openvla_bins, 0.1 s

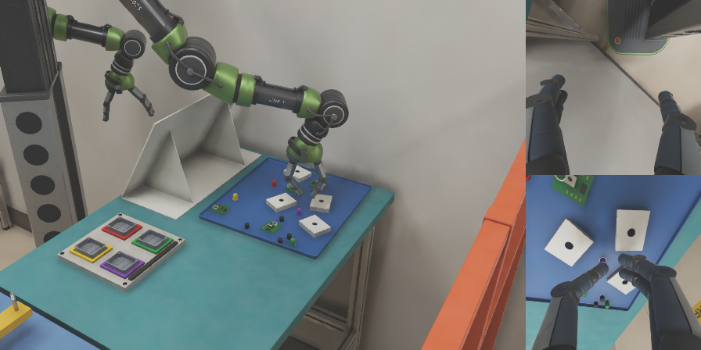R 114 41 1451, 8 89 45, 99 -2 -14, 13, tips 0 -16 145, 12 15 147, -12 15 146. L -437 -199 1822, 12 85 51, -99 14 -1, 126, tips 0 75 145, 12 -74 147, -12 -74 147. Base. Camera 1695, 1 -86 -50

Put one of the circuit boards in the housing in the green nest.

126 123 141 128 111 119 28 128 128 128 128 128 128 128 128 128 128 128 128 128 128 128 255 128 128 128 128 128 128 128 128 128 128 128 128
